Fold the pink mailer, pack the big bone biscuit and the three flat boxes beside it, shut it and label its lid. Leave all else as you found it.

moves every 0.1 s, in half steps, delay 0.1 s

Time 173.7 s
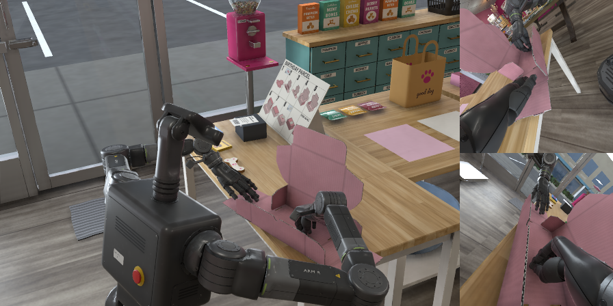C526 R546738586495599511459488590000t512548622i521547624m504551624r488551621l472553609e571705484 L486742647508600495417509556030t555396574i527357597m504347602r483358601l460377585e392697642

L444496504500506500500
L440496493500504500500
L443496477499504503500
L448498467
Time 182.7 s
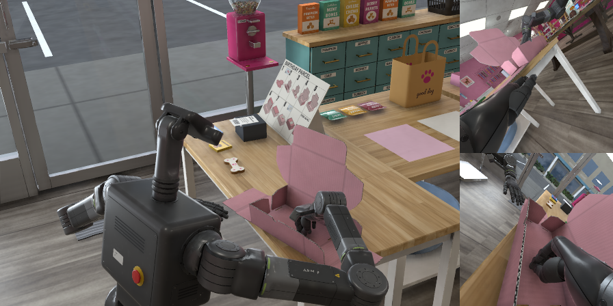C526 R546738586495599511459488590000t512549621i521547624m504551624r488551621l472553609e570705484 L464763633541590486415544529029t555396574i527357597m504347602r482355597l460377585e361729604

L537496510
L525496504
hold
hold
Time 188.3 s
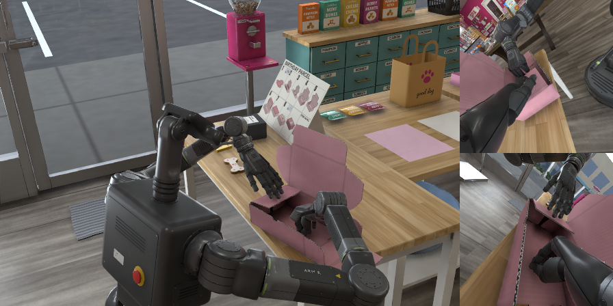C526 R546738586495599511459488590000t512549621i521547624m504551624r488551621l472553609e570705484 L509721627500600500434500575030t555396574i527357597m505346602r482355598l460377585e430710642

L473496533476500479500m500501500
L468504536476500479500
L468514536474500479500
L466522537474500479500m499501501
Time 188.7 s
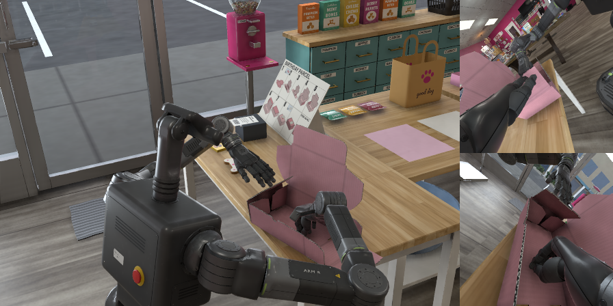C526 R546738586495599511459488590000t512549621i521547624m504551624r488551621l472553609e570705484 L503720634516597482436524573030t555396574i527357597m505346601r482355598l460377585e421715641

L469526538476500479500
L468528536478500480500
L467528535479500482500
L471524531480500484500
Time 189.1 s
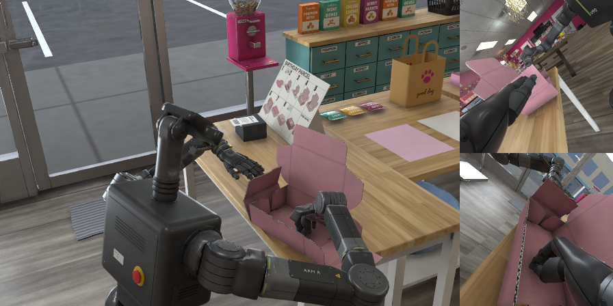C526 R546738586495599511459488590000t512549621i521547624m504551624r488551621l472553609e570705484 L497726641531589465442546567029t555396574i527357597m504347602r482355598l460377585e412721638

L476520527483500487500m500499500
L487512517
hold
hold
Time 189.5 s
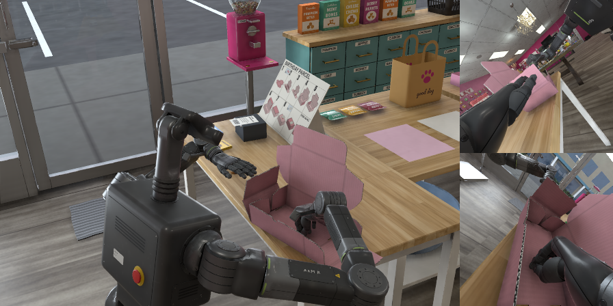C526 R546738586495599511459488590000t512549621i521547624m504551624r488551621l472553609e570705484 L493729645538582457446557562030t555396574i527357597m504346602r482355598l460377585e409725636

hold
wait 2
Lt503502501i500501502m500500499
Lt519519511i498508510m500505505r501502502
Lt521547530i497518517m500521515r502511510l502503504
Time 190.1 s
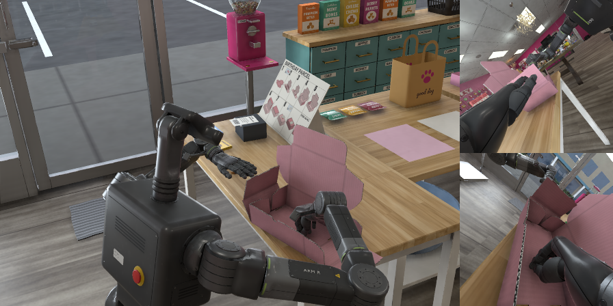C526 R546738586495599511459488590000t512549621i521547624m504551624r488551621l472553609e570705484 L493729645537582457446557562030t557397575i527357597m504347604r482355598l460377585e409725636

Lt501576544i495533524m500536519r504524519l505508510
Lt457591540i496526517m500538515r504529519l509515514
Lt445573523m500523507r503526514l509516514
Lt456539506i499509504m500512502l506510508
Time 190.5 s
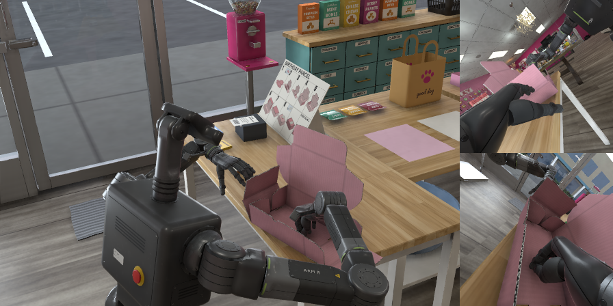C526 R546738586495599511459488590000t512549621i521547624m504551624r488551621l472553609e570705484 L493729645537582457446557562080t551482624i522388622m504387625r486382617l467388596e409725636

Lt481520497r501508502l503505504
Lt490508498
L512486492t493496500i500506502m500506500r500507500l501505503
L530462477499500498500t495489501i500511502m500511500r500511500l501508504
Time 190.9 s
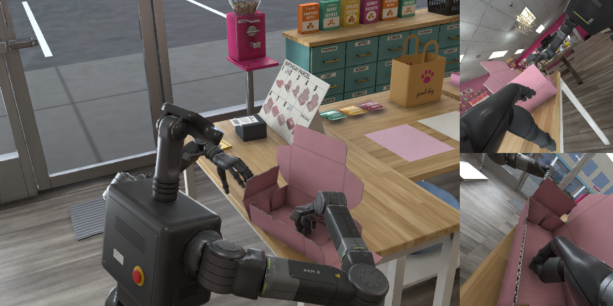C526 R546738586495599511459488590000t512549621i521547624m504551624r488551621l472553609e570705484 L493729645537582457446557562096t519511624i521394624m504394626r488394621l471396602e409725636

L548444467497500497500t498488501i500511501m500511500r500513500l501508504
L553440465t499491500i500511500m500511500r500512500l501506503
L552448461t500498500i500507500m500505500r500506500l501506503e537486508
L546462455501500502500t500497500i500503500m500505500r500504500l500501501
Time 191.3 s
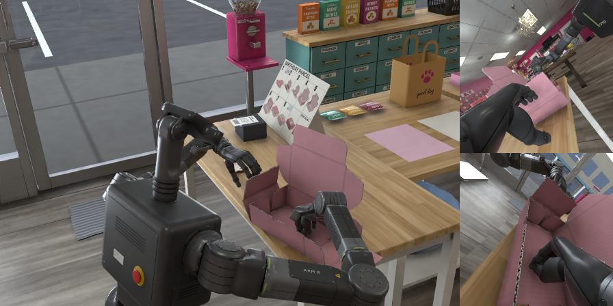C526 R546738586495599511459488590000t512549621i521547624m504551624r488551621l472553609e570705484 L504717638538581456447558561073t515497625i521409626m504408626r488409621l472406607e417723638

L542476450503500501500i500499500m500501500r500501500l500503501
L543486447503500503500t500488500i500503500m500503500
L544494444505500502500t500499500i500501500
L545502446506500504500t500493500i500504500m500503500
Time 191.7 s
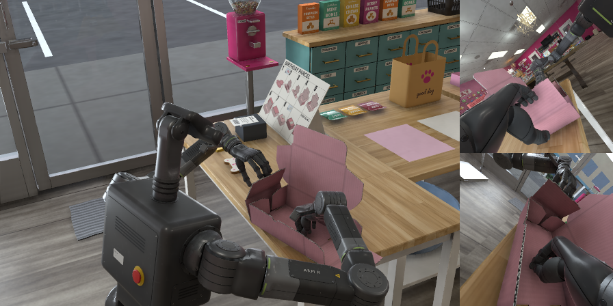C526 R546738586495599511459488590000t512549621i521547624m504551624r488551621l472553609e570705484 L512714629536583457445556563065t515491625i521411626m504410626r488410621l473411609e421722638

L542512451506500506500t500505500i500499500m499500500
L538520457508500506500t500504499i500499499
L532524464508498504500t500503500m499500500r500504500l499501500
L522526471506500504500t500494500i500502500m500502500
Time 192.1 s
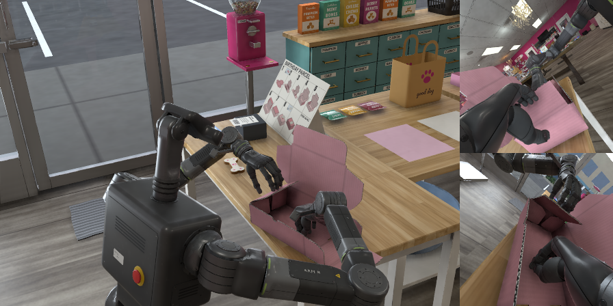C526 R546738586495599511459488590000t512549621i521547624m504551624r488551621l472553609e570705484 L520717620533586462443550565067t515494625i521412625m504412625r488410621l473411609e428723637

L514524480509500507500t501484499i500507500m500504499r500504500l499501500
L509522489515500514500t501475497i500512500m501507499
L506518494520500516500t501481497m501506499r500505500l499501499
L506520494521500518500t500493499i500502500m500503500l500500498
